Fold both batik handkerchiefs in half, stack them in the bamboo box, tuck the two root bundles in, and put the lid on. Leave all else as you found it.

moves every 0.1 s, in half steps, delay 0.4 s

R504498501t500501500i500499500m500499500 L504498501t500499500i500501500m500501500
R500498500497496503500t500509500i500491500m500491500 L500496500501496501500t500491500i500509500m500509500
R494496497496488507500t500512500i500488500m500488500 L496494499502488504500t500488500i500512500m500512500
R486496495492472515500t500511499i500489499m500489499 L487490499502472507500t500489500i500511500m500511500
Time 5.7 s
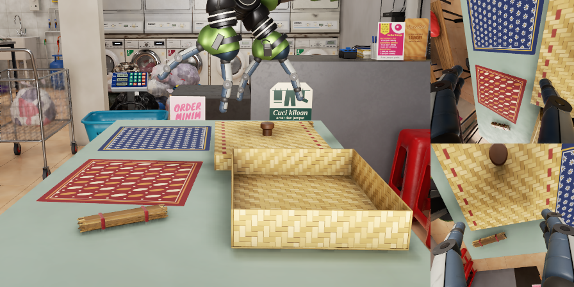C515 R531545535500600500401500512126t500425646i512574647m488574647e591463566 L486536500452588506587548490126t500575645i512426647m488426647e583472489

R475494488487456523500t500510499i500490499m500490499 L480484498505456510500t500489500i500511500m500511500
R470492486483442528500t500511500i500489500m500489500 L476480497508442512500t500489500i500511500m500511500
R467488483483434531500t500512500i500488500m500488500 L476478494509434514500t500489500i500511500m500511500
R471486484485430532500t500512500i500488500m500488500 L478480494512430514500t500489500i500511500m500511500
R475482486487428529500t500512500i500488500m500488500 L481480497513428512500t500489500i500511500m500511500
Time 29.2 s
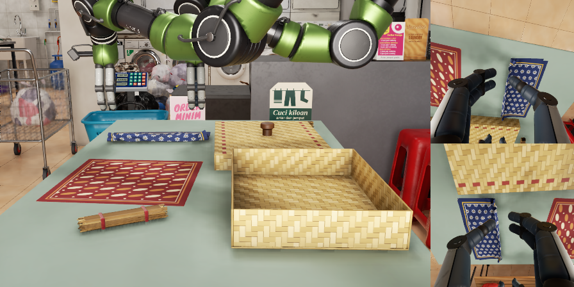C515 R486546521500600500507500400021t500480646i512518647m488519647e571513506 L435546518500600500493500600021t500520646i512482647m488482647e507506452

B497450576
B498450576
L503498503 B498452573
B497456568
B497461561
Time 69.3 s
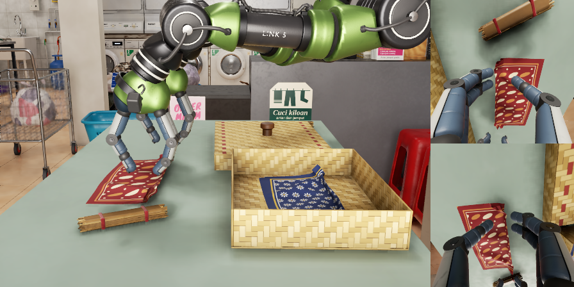C515 R472558480500600500599500490029t500476645i512522646m488523646e559511530 L468558432500600500400500510030t500524646i512477647m488477647e571499446

R503534503 L502532501
R503522503 L502522501
R502512501 L504510501
R502504501 L504504501
hold
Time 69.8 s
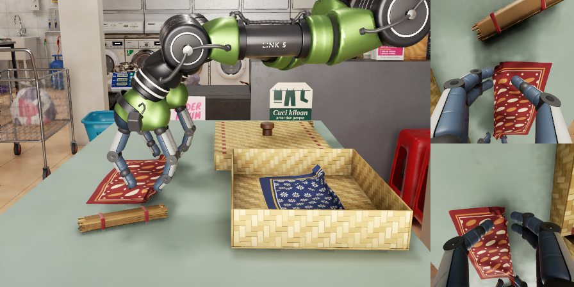C515 R472566480500600500599500490029t500476645i512522646m488523646e559512530 L467566432500600500400500510030t500524646i512477647m488477647e570498445

Rt500504500i500497500m500496500 Lt500495500i500504500m500505500
Ri500496500 Li500505500m500506500
Rt500504500m500496500 Lt500495500i500505500m500506500
Rt500504500i500496500m500496500 Lt500495500i500505500m500506500
Rt500504500i500496500m500496500 Lt500495500i500505500m500506500
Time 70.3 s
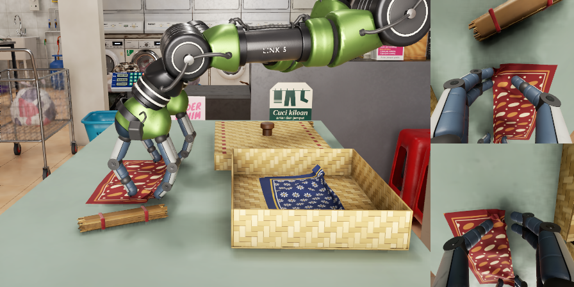C515 R472567480500600500599500490028t500477645i512522646m488522646e559512531 L468567432500600500400500510028t500523646i512478647m488478647e570498445

Rt500504500i500496500m500496500 Lt500495500i500505500m500506500
Rt500504500i500496500m500496500 Lt500495500i500505500m500506500
Rt500504500i500496500m500496500 Lt500495500i500505500m500506500
Rt500504500i500496500m500495500 Lt500494500i500505500m500506500
Rt500504500i500496500m500495500 Lt500494500i500505500m500506500
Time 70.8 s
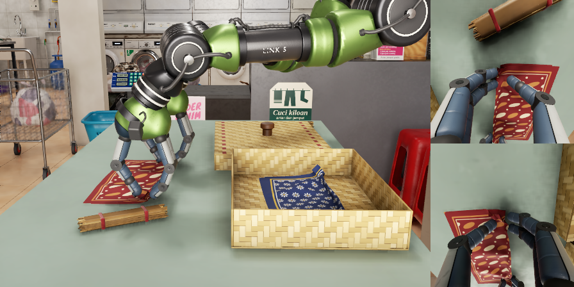C515 R472567480500600500599500490015t500483645i512516646m488516646e559512531 L468567432500600499400500510011t500515646i512485647m488488647e570498445

Rt500504500i500496500m500495500 Lt500494500i500505500m500507499
Rt500504500i500496500m500495500 Lt500494500i500505500
Rt500504500i500496500m500495500 Lt500494500i500505500
Rt500505500i500496500m500495500 Li500506499
Rt500505500i500496500m500495500 Lt500493497i500505498m500506498
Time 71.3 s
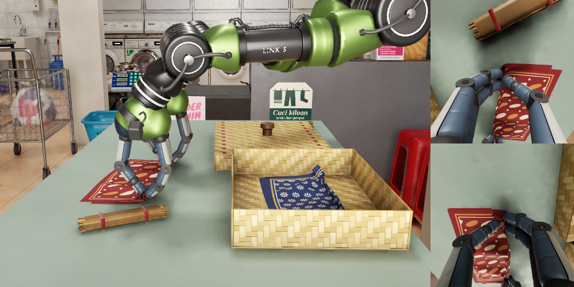C515 R472567480500600500599500490002t500490645i512510646m488508647e559512531 L468567432500600500400500510000t500506646i512493647m488496647e570498445

Rt500505500i500496500m500495500 Lt500483491i500513494m500514494
Rt500506499i500495500 Lt500475484i500520489m500521489
Rt500502499i500494500 Lt500473483i500522488m500522488
Rt500512494i500492496m500489495
Rt500522488i500485492m500481491 Lt500476484
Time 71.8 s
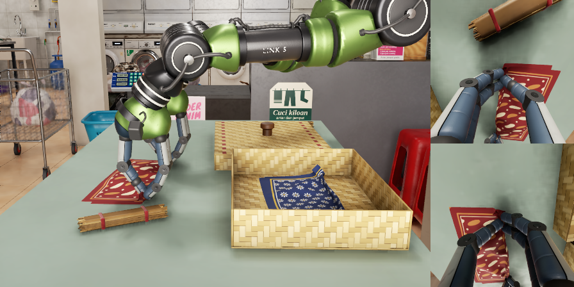C515 R472567480500600500599500490000t500493647i512506647m488505648e559512531 L468567432500600500400500510000t500503646i512494648m488498647e570498445

R502496501t500529483i500480488m500476487 L502496501
R502488501t500528483 L502486501
R502474501m500477487 L502472501
R502450501 L504450501
R502428501 L504430501
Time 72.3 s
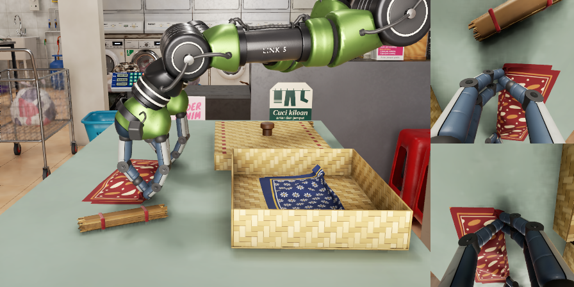C515 R472567480500600500599500490000t500495646i512504647m488504648e559512531 L468567432500600500400500510000t500501645i512495647m488500647e570498445

R502410501 L504410501
R502400501 L502400501
R502390501 L502390501
R502384501 L502384501
R502380501 L503380499
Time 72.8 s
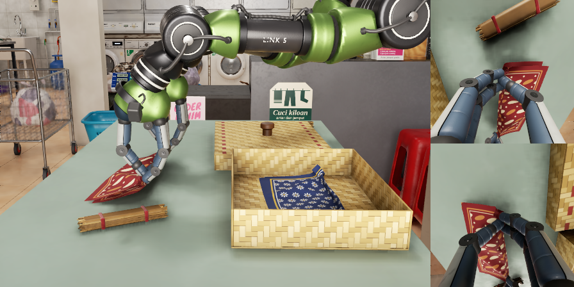C515 R472557480500600500599500490000t500495646i512504647m488504648e559512530 L468557432500600499400500510000t500501645i512495647m488500647e571499446

R505382498 L507382498
R519396488501500503500 L522396486501500503500
R537418473501498504500 L539418473501500504500
R563448454501498509500 L568448451502498507500
R584472436502496511500 L589472438500498511500
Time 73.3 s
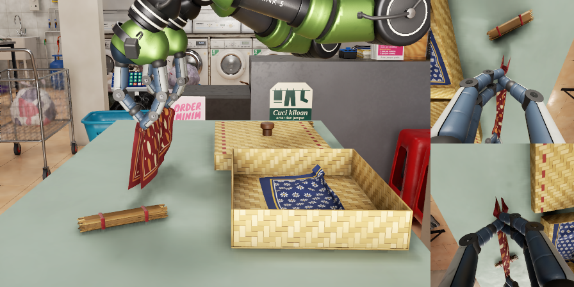C515 R472533480500600499599500490000t500495646i512503647m488504648e555508527 L468533432499600499400500510000t500501645i512495647m488500646e569497445

R598490426502496513500 L605490424502496513500
R602496421502496513500 L610496422502496513500
R603500422502496513500 L610498420502496513500
R603500423502496513500 L610500422502496513500
R600500425501496515500 L607500425500496513500
